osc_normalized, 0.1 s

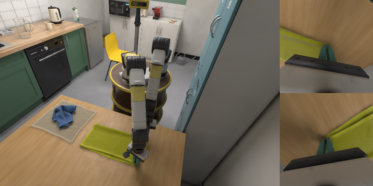R 687 -357 20, 0 0 -100, -88 -47 0, 7. L 563 -234 21, 22 -14 -97, 53 85 0, 7. Camera 1045 -583 873, -68 39 -62, 44 90 8

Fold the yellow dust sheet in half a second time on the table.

[-0.040, -0.044, 0.084, 0.006, -0.010, 0.000, 0.91, -0.039, -0.041, 0.084, -0.014, 0.017, -0.001, 0.91]
